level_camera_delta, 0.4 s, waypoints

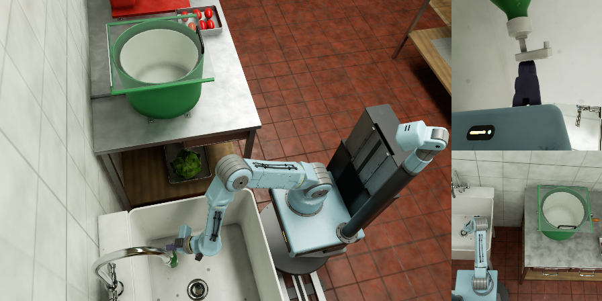R -158 1423 435, -83 56 6, -8 0 -100, 0. Base. Camera 2151, 4 85 53, 100 -5 0

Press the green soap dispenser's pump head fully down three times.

R500526500500500500500 B500500500
